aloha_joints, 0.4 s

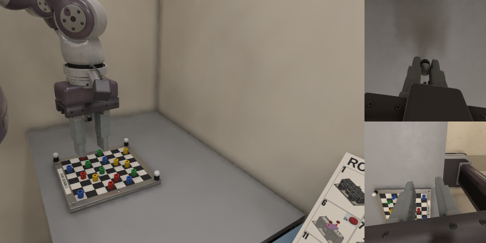R joints 34 6 8 133 0 33 -134, 279 -339 292, 0 0 -100, -99 -17 0, 34. L joints 15 31 56 70 -27 21 88, 442 325 81, 4 18 -98, 98 -22 0, 18. Torso joints 819. Base. Camera 170 -783 533, 53 75 -39, 83 -55 7
[0.254, 0.532, 0.974, 1.216, -0.475, 0.365, 1.536, 0.19, 0.601, 0.110, 0.134, 2.328, -0.003, 0.569, -2.341, 0.36, 0.819, 0.000, 0.000, 0.000]

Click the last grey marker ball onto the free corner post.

[0.102, 0.402, 1.110, 1.280, -0.535, 0.334, 1.748, 0.00, 0.602, 0.110, 0.134, 2.328, -0.002, 0.569, -2.344, 0.36, 0.819, 0.000, 0.000, 0.000]
